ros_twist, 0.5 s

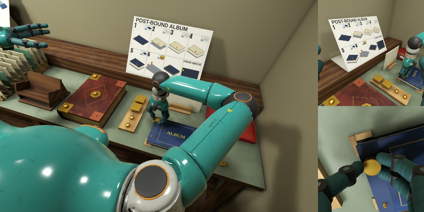R 447 -137 45, 0 -1 -100, -22 -97 1, 16, tips 0 -17 145, 12 15 146, -12 16 147. L 402 303 384, 63 -77 -7, -77 -63 3, 126, tips 0 75 145, 12 -74 147, -12 -74 147. Base. Camera -59 -245 676, 68 14 -72, 28 -96 7

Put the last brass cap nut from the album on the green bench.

right_twist: {linear: {x: -0.003, y: -0.001, z: 0.000}, angular: {x: -0.01, y: 0.02, z: 2.08}}
right_gripper: {position: 0.001}
right_thumb: {thumb_x: 0.000, thumb_y: 0.000, thumb_z: 0.000}
right_index: {index_x: 0.000, index_y: 0.000, index_z: 0.000}
right_middle: {middle_x: 0.000, middle_y: 0.000, middle_z: 0.000}
left_twist: {linear: {x: 0.000, y: 0.000, z: 0.000}, angular: {x: 0.00, y: 0.00, z: 0.00}}
left_gripper: {position: 0.126}
left_thumb: {thumb_x: 0.000, thumb_y: 0.000, thumb_z: 0.000}
left_index: {index_x: 0.000, index_y: 0.000, index_z: 0.000}
left_middle: {middle_x: 0.000, middle_y: 0.000, middle_z: 0.000}
cmd_vel: {linear: {x: 0.000, y: 0.000}, angular: {z: 0.000}}
